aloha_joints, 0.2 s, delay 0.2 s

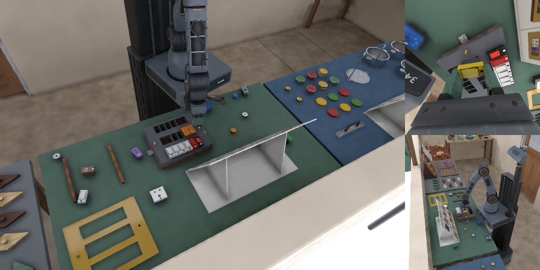R joints 28 12 144 1 24 -90, 301 -127 129, 1 1 -100, 87 -49 0, 44. Torso joints 568. Base. Camera 837 -615 919, -45 44 -78, 65 76 6
[0.492, 0.218, 2.509, 0.025, 0.413, -1.579, 0.47, 0.568, 0.000, 0.000, 0.000]

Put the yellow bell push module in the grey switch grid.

[0.732, 0.313, 2.430, -0.001, 0.404, -2.074, 0.36, 0.568, 0.000, 0.000, 0.000]
